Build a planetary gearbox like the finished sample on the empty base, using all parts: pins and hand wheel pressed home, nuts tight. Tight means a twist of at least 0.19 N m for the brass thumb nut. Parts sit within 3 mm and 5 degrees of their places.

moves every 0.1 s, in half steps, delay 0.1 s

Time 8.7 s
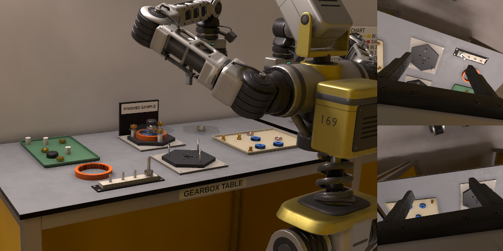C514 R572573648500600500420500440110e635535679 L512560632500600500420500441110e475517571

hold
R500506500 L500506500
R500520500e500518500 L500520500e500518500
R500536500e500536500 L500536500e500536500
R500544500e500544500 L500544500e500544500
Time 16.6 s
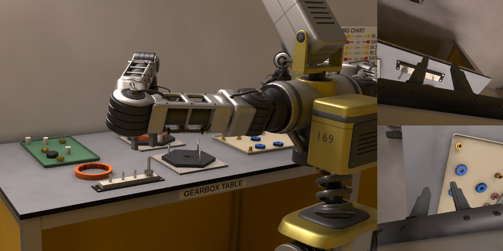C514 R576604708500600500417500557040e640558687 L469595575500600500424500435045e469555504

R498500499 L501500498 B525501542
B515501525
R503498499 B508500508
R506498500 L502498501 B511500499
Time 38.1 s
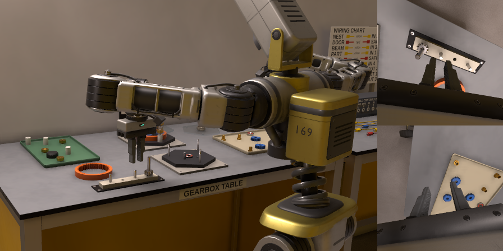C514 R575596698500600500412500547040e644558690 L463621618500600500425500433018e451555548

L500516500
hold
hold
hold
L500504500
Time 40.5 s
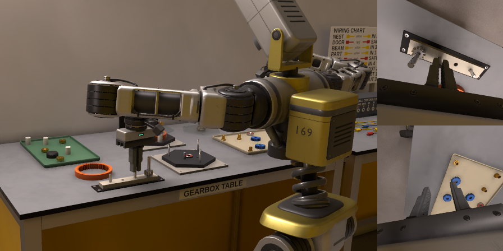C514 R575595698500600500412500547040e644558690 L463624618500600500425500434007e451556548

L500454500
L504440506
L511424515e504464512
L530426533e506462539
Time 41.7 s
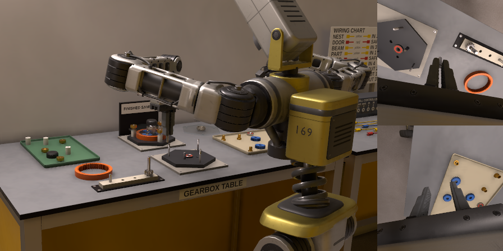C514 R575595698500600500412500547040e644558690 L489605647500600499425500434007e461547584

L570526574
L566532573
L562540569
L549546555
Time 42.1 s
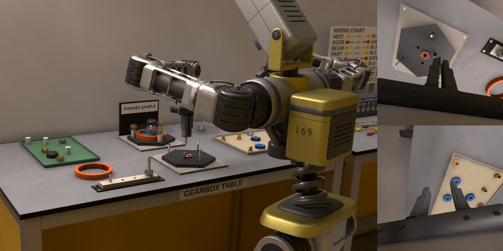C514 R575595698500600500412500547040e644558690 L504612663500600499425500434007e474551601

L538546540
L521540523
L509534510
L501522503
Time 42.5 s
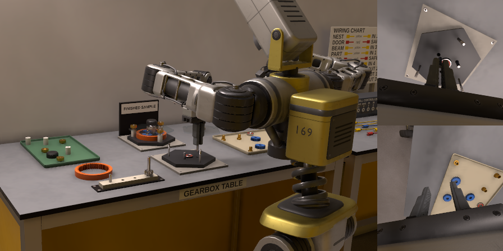C514 R575595698500600500412500547040e644558690 L511621671500600500425500434007e480557607

L500510500
hold
L500500500
hold
hold
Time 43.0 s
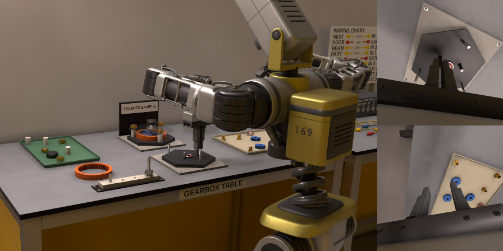C514 R575595698500600500412500547040e644558690 L511623671500600500425500434007e480558607

L500504500
L500506500502498501500
L499508502
L500508500500502500500
L500508500500516500500e503498503
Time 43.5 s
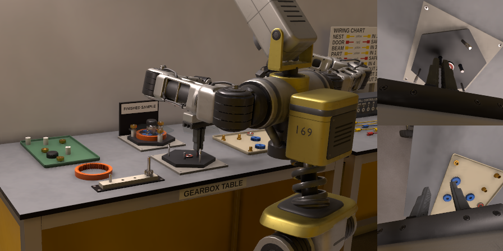C514 R575595698500600500412500547040e644558690 L511624671500600501425501433007e480558607

L500506500500524500500
L500504500500506500500
L500504500500482500500
L500502500500480500500
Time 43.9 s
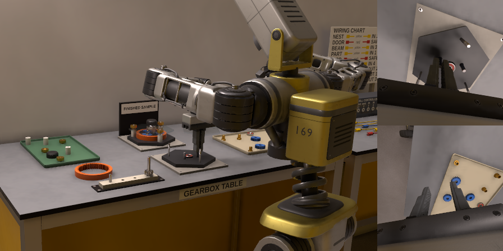C514 R575595698500600500412500547040e644558690 L511625671500600501421500438007e480558607

hold
hold
L500506500
L500512500
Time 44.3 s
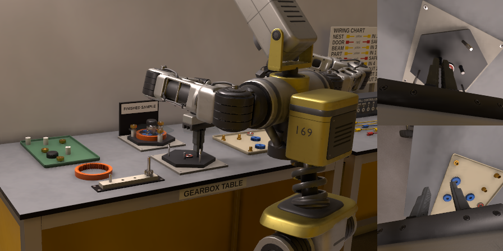C514 R575595698500600500412500547040e644558690 L511625671500600501425500433007e480558607

L500518500
L500520500
L500522500
L500524500
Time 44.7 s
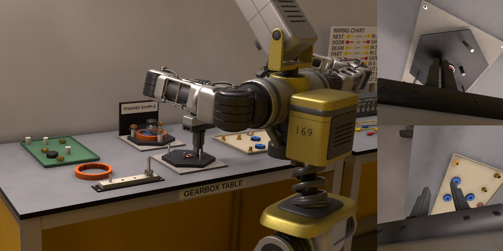C514 R575595698500600500412500547040e644558690 L511627671500600501425500433007e480559607

L500518500
L500516500
hold
hold
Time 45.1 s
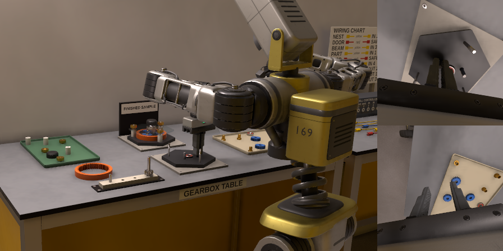C514 R575595698500600500412500547040e644558690 L511628671500600501425500433007e480560607

L500504500
L500496500
hold
L500494500
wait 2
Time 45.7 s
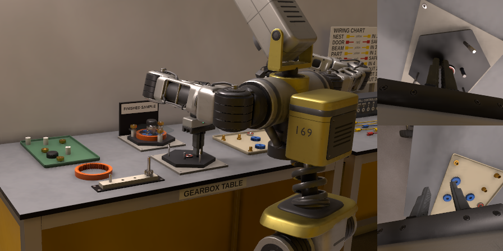C514 R575595698500600500412500547040e644559690 L511628671500600500425500434007e480560607

L500494500500500500511
hold
hold
hold
hold
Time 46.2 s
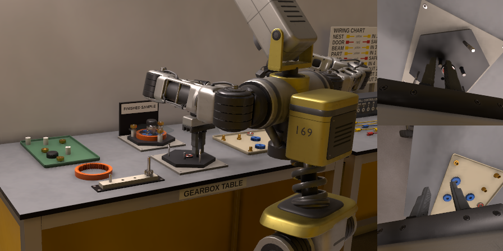C514 R575595698500600500412500547040e644558690 L511627671500600501425500434018e480559607

hold
L500492500
L500482500
L500470500
L498462495
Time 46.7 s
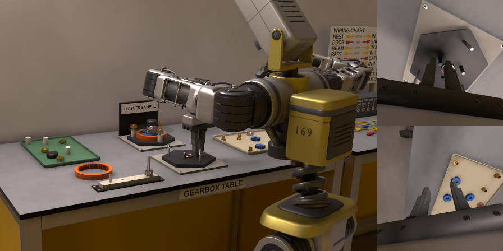C514 R575595698500600500412500547040e644558690 L511625671500600501425500434018e480558607

L482454480e479468481
L460454463e459464461
L440464445e444472444
L429476434e438480431
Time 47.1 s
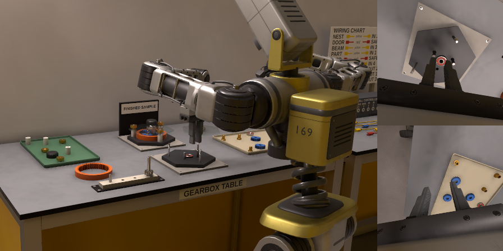C514 R575595698500600500412500547040e644558690 L506615665500600501425501434018e472551599

L423486428
L424492426
L424492426
L423494428
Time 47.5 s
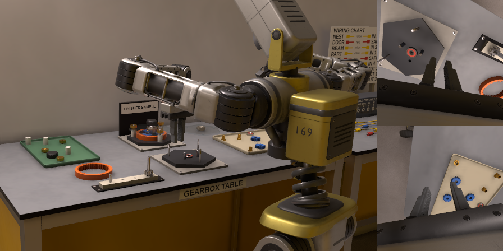C514 R575595698500600500412500547040e644558690 L489612650500600501425501434018e459550581

L423494428e465496414
L423494428e473492415
L423494428
L423494428
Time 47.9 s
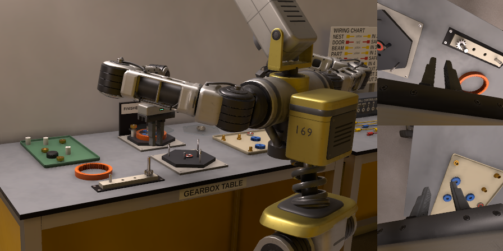C514 R575596698500600500412500547040e644559690 L473611634500600501425501434018e453549562

L424498426
L425502426
L427516429
L431528435497500501500e501512441
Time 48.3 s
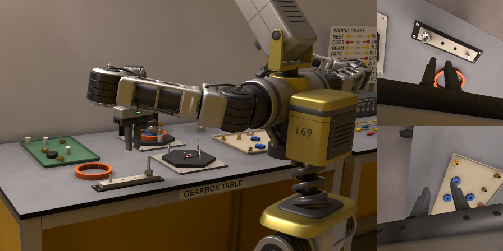C514 R575595698500600500412500547040e644559690 L458610620500600501425501434018e451551547

L447544449
L464550467
L481546482
L492534493
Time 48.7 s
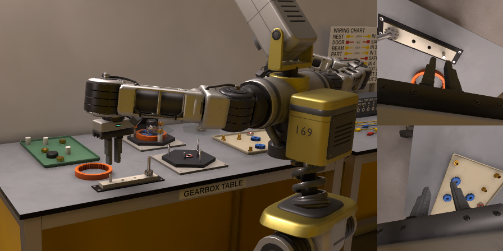C514 R575595698500600500412500547040e644558690 L446620608500600500425500434018e452556536

L498518499
L500506500500500500500
hold
L500500500
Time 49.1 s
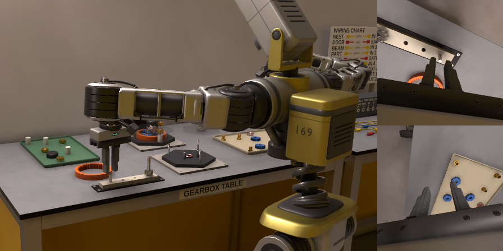C514 R575595698500600500412500547040e644558690 L446624607500600500425500434018e452557536

hold
L500504500
L500508500
L500516500
L500520500
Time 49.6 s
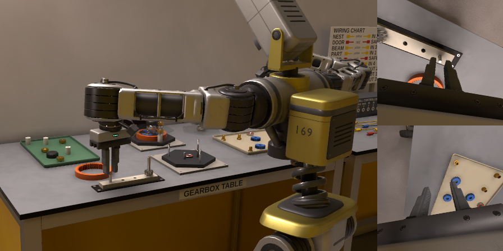C514 R575595698500600500412500547040e644558690 L446625607500600500425500434018e452557537

L500518500
L500514500
L500508500
hold
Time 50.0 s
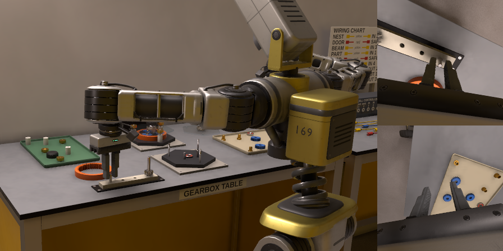C514 R575595698500600500412500547040e644558690 L446628607500600500425500434018e451559537

hold
L500500500500500500482
hold
hold
hold
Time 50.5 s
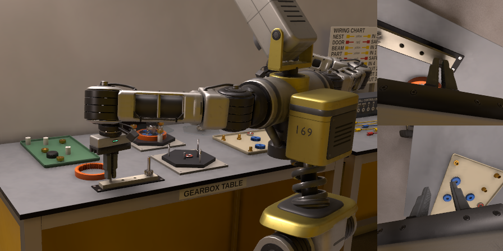C514 R575595698500600500412500547040e644558690 L446628607500600500425500434007e451559537

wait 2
L500492500
L500484500
L500474500
L500468500
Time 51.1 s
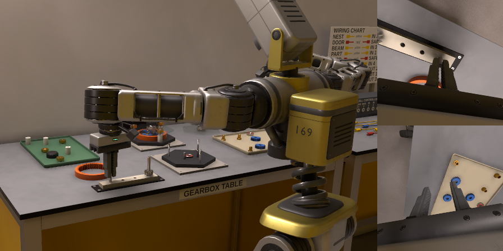C514 R575595698500600500412500547040e644558690 L446626607500600500425500434007e452558537

L500462500
L503456503e501478503
L517452522
L534450545
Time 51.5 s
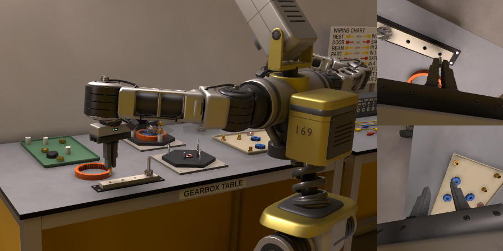C514 R575595698500600500412500547040e644558690 L446617608500600500425500434007e452554538

L552460565
L561470577
L565480583e506480586
L566484585
